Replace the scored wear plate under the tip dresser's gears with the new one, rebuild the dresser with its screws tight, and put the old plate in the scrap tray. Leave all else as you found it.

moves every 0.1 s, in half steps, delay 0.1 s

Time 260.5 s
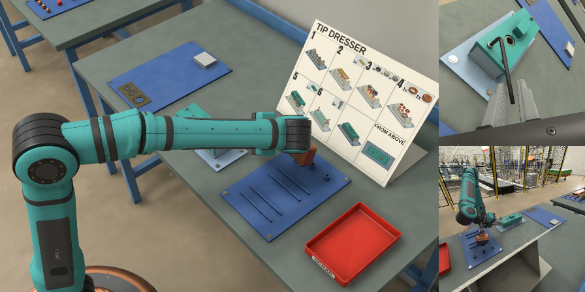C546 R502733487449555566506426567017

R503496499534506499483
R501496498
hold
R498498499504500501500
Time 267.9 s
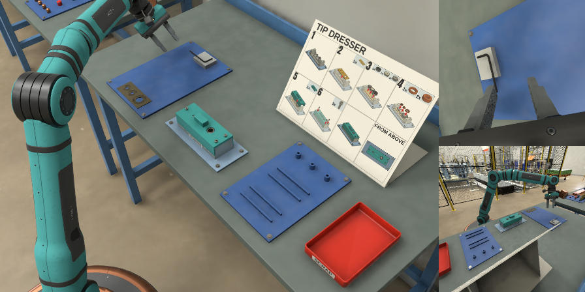C546 R442729591545589497425536444055

R385504369503492552511
R385506369501490551500
R388512372501492551505
R405534390499492544500
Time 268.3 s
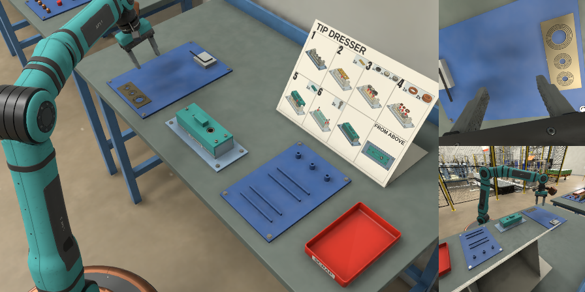C546 R424730571520598500421516440073

R426556415500494536500
R453570446
R475570468499500515500
R491550484
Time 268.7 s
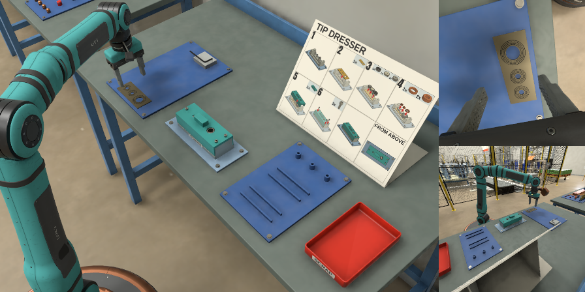C546 R412738558502600500422502438073

hold
R499508496
R499500497500500500500
R499498497
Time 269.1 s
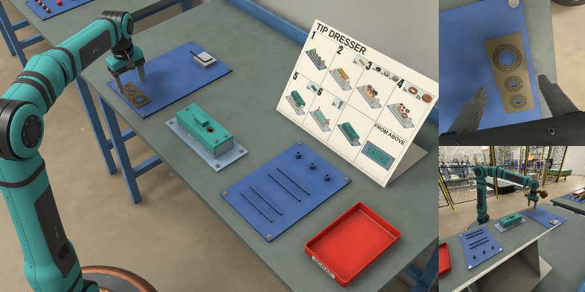C546 R412743557500600500421500438073

hold
R501500498500500500493
R498514499
R497532501
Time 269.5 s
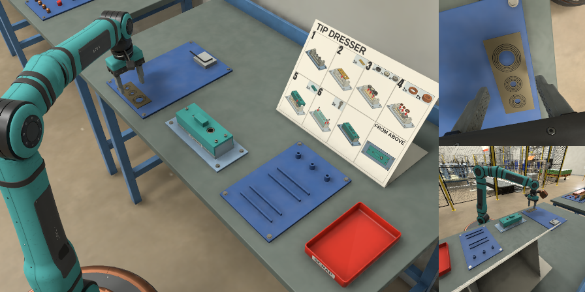C546 R412743557500600500421500438066

R497544501
R500546500
R501534498
hold
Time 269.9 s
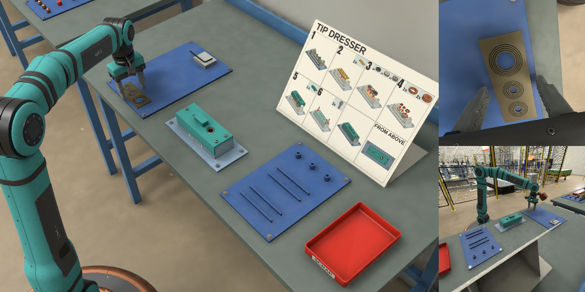C546 R411750557500600500421500438066

hold
hold
R501498498500500500476
hold
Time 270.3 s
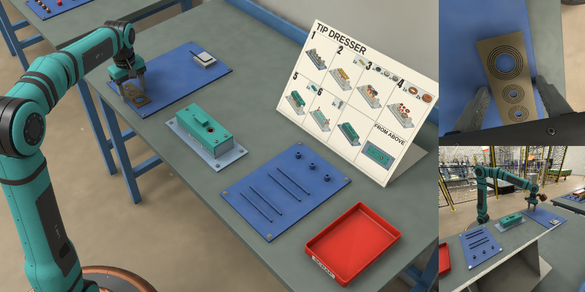C546 R411752557500600500421500438066

hold
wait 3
R499480497
R499458497
R501420498
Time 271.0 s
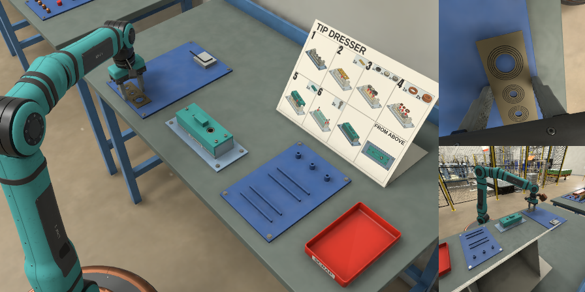C546 R411751557500600500421500438056

R505390493
R527376471500508500500
R553382446500516500500
R585416415500524500500
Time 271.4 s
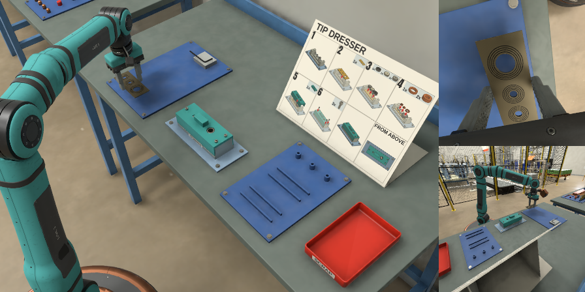C546 R412738557500600500421500439056

R607452393500530500500
R620480381500534500500
R625492374501536498500
R628496371501538498500
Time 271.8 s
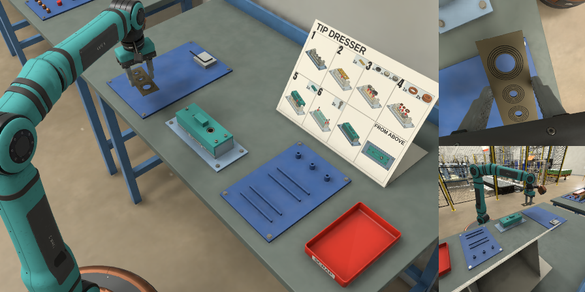C546 R427727542499600500413499451056

R628496371499538497500
R628498371498538499500
R628498371498538499500
R628498371499538497500
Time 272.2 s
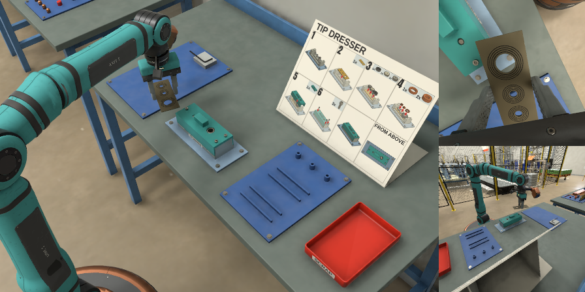C546 R447727523499600501405500470056

R628498371499538497500
R628498371499536497500
R628500371498536499500
R628500371498536499500
